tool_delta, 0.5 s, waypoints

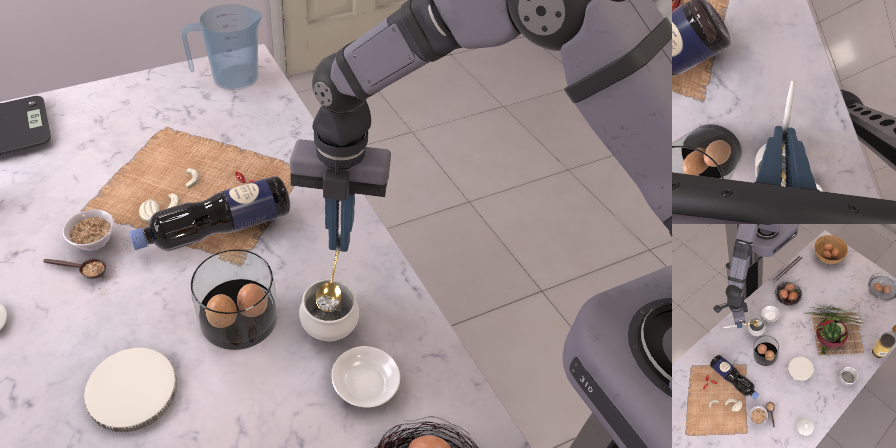R 7 706 628, 0 100 -3, 98 0 -18, 6. Camera 809, 0 73 68, 100 0 0

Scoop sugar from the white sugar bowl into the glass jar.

R503494507500485500495
